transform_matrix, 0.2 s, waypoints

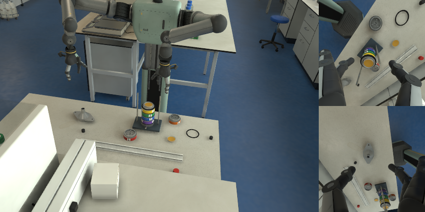R 481 -426 308, -2 0 -100, -98 18 2, 80, tips 0 -50 145, 23 103 129, 0 48 147, -23 103 129. L 446 122 293, 0 0 -100, 80 59 -1, 85, tips 0 52 145, 23 -96 135, 0 -51 147, -23 -99 132. Base. Camera 1869 276 1162, -81 -9 -58, -16 98 7
right matrix: -0.178 -0.984 -0.025 0.481 -0.984 0.178 0.000 -0.426 0.004 0.024 -1.000 0.308; gripper: 0.080; thumb: 0.000 -0.050 0.145; index: 0.023 0.103 0.129; middle: 0.000 0.048 0.147; ring: -0.023 0.103 0.129
left matrix: -0.594 0.804 -0.005 0.446 0.804 0.594 -0.002 0.122 0.001 -0.005 -1.000 0.293; gripper: 0.085; thumb: 0.000 0.052 0.145; index: 0.023 -0.096 0.135; middle: 0.000 -0.051 0.147; ring: -0.023 -0.099 0.132
base: 0.000 0.000 0.000

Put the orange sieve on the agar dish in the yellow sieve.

right matrix: -0.179 -0.984 -0.025 0.481 -0.984 0.179 0.000 -0.427 0.005 0.024 -1.000 0.308; ring: -0.023 0.102 0.129
left matrix: -0.589 0.808 -0.004 0.427 0.808 0.589 -0.001 0.158 0.002 -0.003 -1.000 0.267; gripper: 0.102; thumb: 0.000 0.060 0.145; index: 0.023 -0.100 0.131; middle: 0.000 -0.058 0.147; ring: -0.023 -0.101 0.130
